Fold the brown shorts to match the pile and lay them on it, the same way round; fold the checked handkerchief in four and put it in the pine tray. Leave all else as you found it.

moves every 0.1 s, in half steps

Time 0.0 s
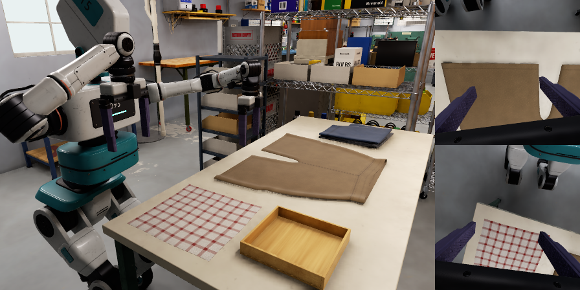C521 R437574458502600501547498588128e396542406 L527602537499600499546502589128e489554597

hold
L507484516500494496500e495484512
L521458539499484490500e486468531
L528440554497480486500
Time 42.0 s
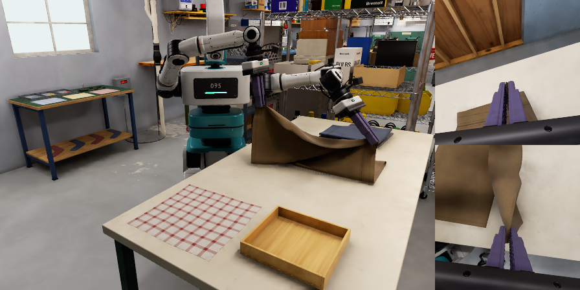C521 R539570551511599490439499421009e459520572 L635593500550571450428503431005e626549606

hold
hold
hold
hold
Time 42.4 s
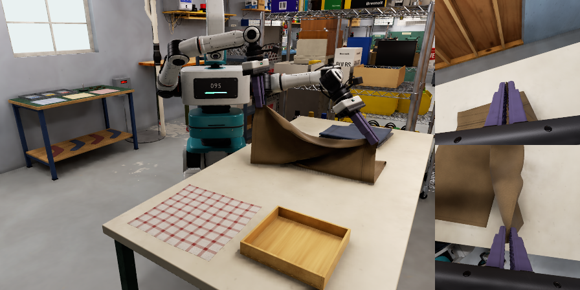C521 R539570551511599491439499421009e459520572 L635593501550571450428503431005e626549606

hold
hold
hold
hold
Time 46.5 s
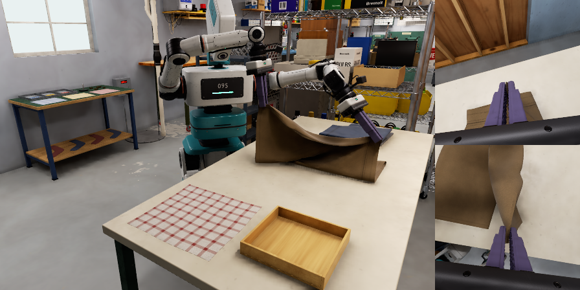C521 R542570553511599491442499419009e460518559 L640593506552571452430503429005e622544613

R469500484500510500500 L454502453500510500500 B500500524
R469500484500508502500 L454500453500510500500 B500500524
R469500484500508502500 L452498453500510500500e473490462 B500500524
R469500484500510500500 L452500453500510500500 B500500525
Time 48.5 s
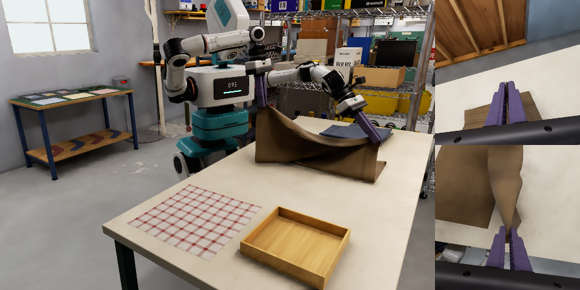C521 R541570552511599490441498419009e462518540 L639593504551571451429503430005e604546614

R479500490500506500500 L470500470498506500500 B500500512
R481500491500506500500 L474502474498506500500 B500500511
R483498493 L476500478500506500500 B500500510
R485498493500504500500 L478498480 B500500508
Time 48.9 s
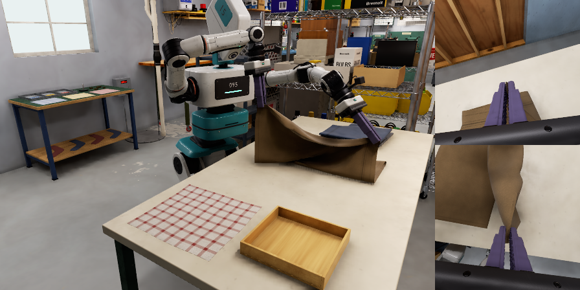C521 R540570552511599490441499420009e461518538 L638593503551571451429502430005e600547613

R487500493500504500500 L481498481500504500500 B500500506
R490500495500504500500 L483500483500504498500 B500500505
R492500497 L487500487 B500500504
R492500497500502502500 L491500491500502500500
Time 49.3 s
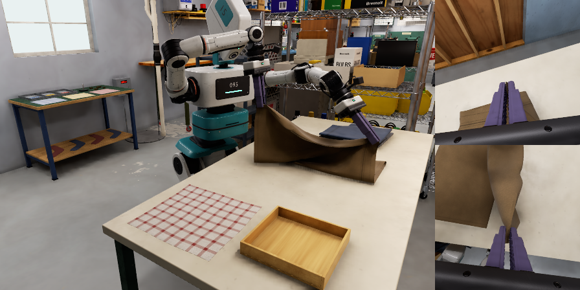C521 R540570551511599490440499420009e461519537 L636593502551571451428503430005e597548612

R494500496 L491500491
R496498498500502500500 L493500492500502500500
L496500496
R498500500
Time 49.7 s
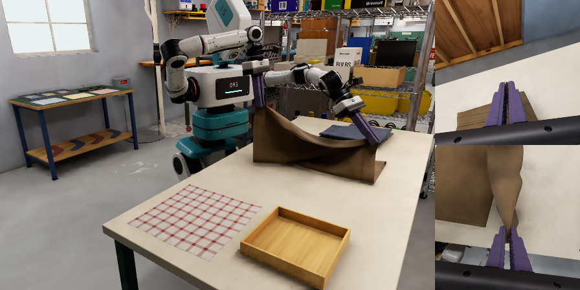C521 R539570551510599490439498421009e460518537 L635593500550571450427503431005e596548611

hold
L498500498
hold
hold
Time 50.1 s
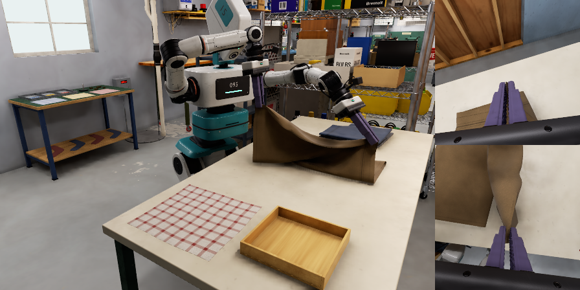C521 R539570551510599490439498421009e460519537 L635593500550571450427503431005e596548610

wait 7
R502498502
R509490509 L502500504
R517482519 L505500508498500500500
R526480524500502502500 L507498510496502502500
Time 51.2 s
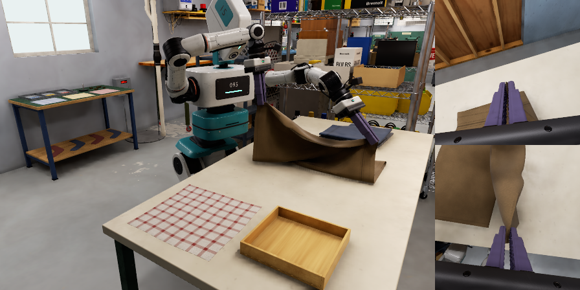C521 R541568554510599490439498421009e462517538 L635593501550570449427502431005e597548611

R530480526502502502500 L509498509
R530480528502502502500 L509500511498502502500
R528482530 L509500511496502502500
R531486534500502500500 L513500515
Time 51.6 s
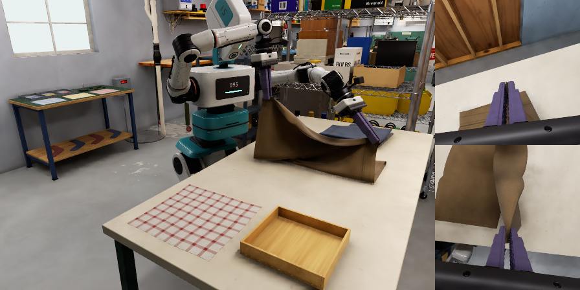C521 R548564560508599491437498422009e471514542 L637593504548570447427499432005e602548615

R531492538502502502500 L513500517496500502500
R531498542 L513502519496500504500
R531502544504500500500 L513504519
R530508546506502500500 L516508521498502504500
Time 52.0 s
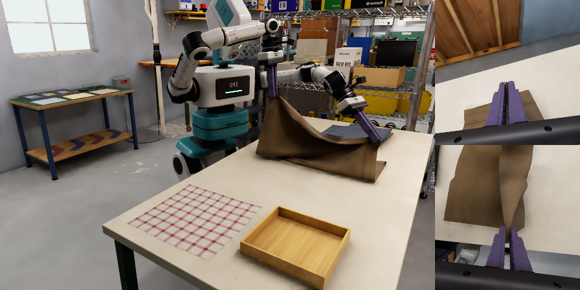C521 R555563569507600493437499423009e479513547 L640593508547570445426496432005e607548621

R529514544506502500500 L516512521496500504500
R532518546504500500500 L518516523496500504500
R532522546504500500500 L518518523498500504500
R532530548506502500500 L518518523496500504500
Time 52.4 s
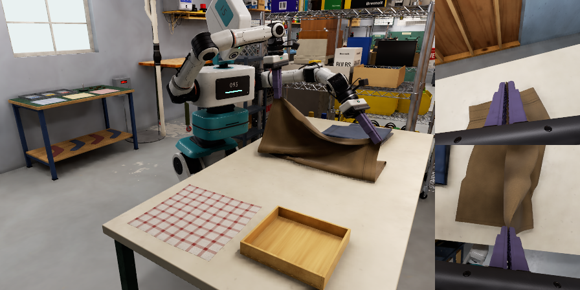C521 R561568579507600497436502423003e487514550 L644597513544570444427492432005e612549626

R532534548506502500500 L518518521496500504500
R530538550506502500500 L518518521496500506500
R526542550506502500500e531510518 L515518519496502506500
R526544548506500500500e529510516 L515520517496502504500
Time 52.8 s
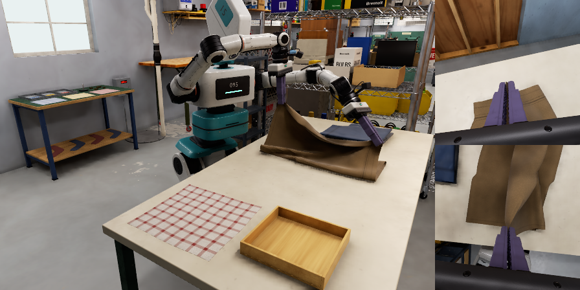C521 R568577590506600501435505424003e495516554 L648601517541570442427488433005e616552632

R525542544506500500500 L513520515496500504500
R523540540506502500500 L511520513496500504500
R519540537506502500500 L509522513496500504500
R517540533 L507518512
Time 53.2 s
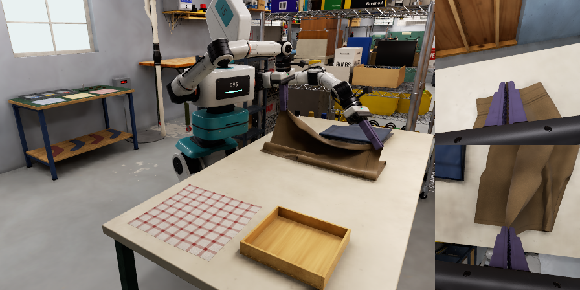C521 R572585598506600505434508425003e501519557 L650606520540569440427484433005e619554637

R516540531504500500500 L509516509498500502500
R516538527504500500500 L507518510498500502500
R514534525504502500500 L507518510498500504500
R510532523504502500500 L509514507
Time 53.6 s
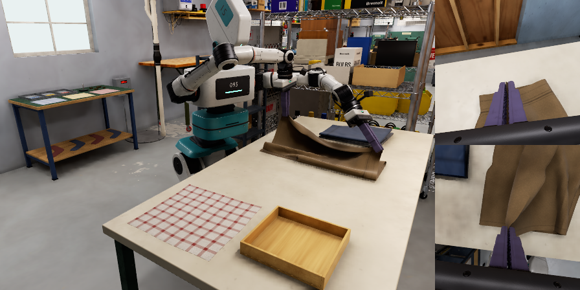C521 R576594604506600507433509426003e506523559 L652609522538570439428481433005e621556639

R507528517 L506510506498500502500
R505516510502500500500
L500502500
hold
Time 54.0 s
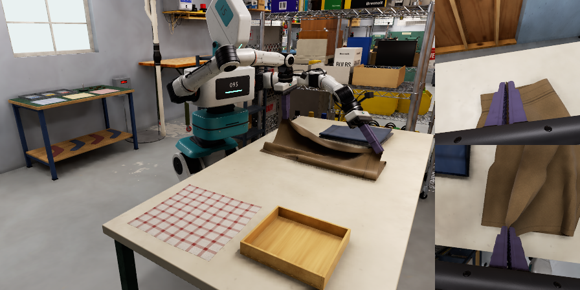C521 R576597606506599508433510426003e508525560 L652610523538569439428481434005e621557640

hold
hold
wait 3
Re505520490
Re511538481
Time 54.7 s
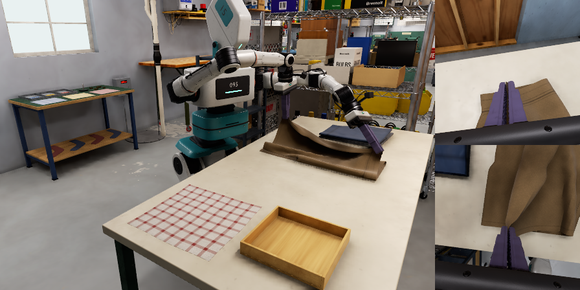C521 R576596606506599508433510426003e508527559 L652610523538569439428481434005e621557640

Re512546479
Re513546483
R502508506502500500500 L502504502
R505516514502500498500 L504506504498502500500
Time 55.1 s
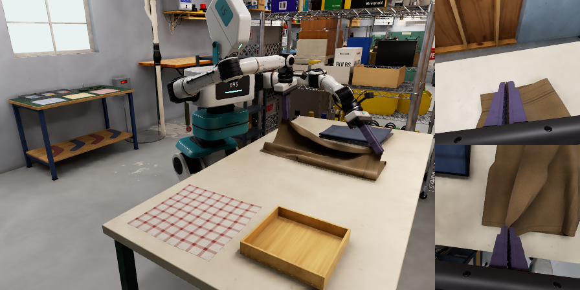C521 R577598607506599509433511426003e511535555 L652611523538569439428481434005e621557640

R507520519502500498500 L506508506
R508524521504500498500 L506508506498500502500
R509528519506500498500 L504508504498500502500
R509530519506500496500 L504510504498500502500
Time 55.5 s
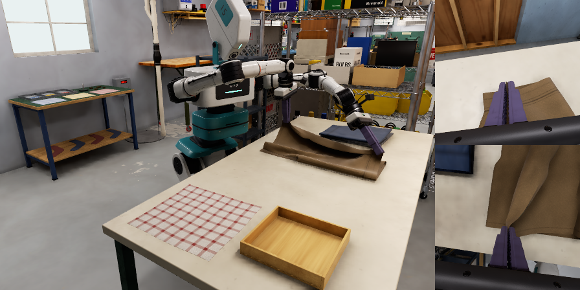C521 R579603611508599512434514427003e512538556 L654613524537569437428479434005e622559642

R510530521506500496500 L504512506498500502500
R510530523506500496500 L504514506
R510532523 L504514504496502500500
R510534521504500498500e512532503 L504512504
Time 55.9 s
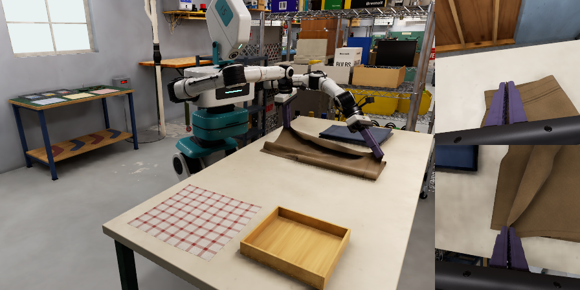C521 R581610616511598514434518427003e514542557 L654616525536568436427477435005e623560644

R509532519e512538501 L506512504498500502500
R509530517 L504512502
R509526513 L502510502
R507524512 L502510504
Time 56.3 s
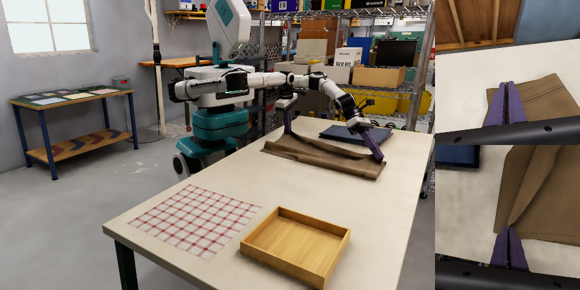C521 R583616619511598515434519427003e517548558 L655618526535568436428477435005e623562644

R505520510 L504510502
R503518510e504520502 L504508500
R502510506502500500500e504520500
hold
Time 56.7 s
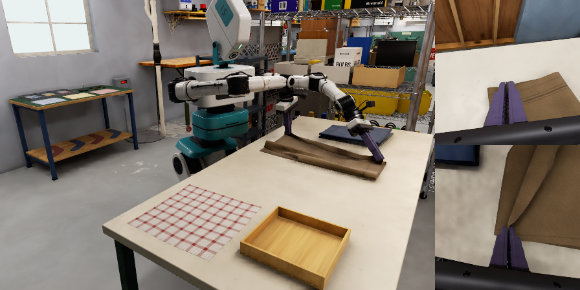C521 R584619620511598516434519427003e518551559 L656620526535568436428477435005e623562644

hold
R498500502
hold
R498500502500500500540 L500500498500500498540
R498500500500500500540 L500500500500500498540
R500500502500500500540 L500500500500500500540
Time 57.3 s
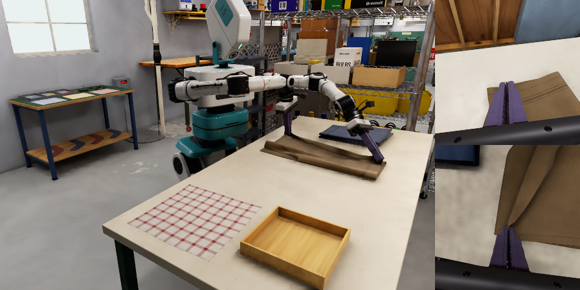C521 R583619620511598515434519427003e518551559 L655620526536568436427477435013e623562644

R500498502502500500540 L502500502500498500540
R500498500500500500540e500510498 L500500502500498500540
R500500498e502514500 L500498502500500500527
L502498504e500490504
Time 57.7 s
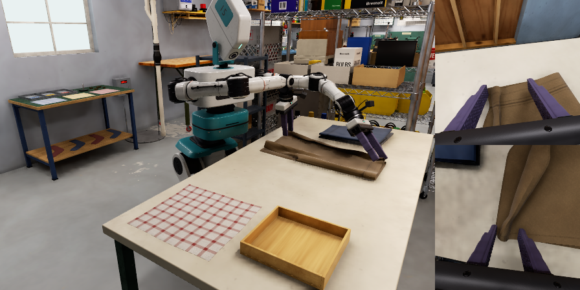C521 R583619620511598515434519427043e519553559 L656619526536568436428477435080e623562645

L502496504502500498500e500492502
R500498498e502508500 L502494506e502494500
R502498498 L503484512504498496500
R502498498 L503474518506498494500
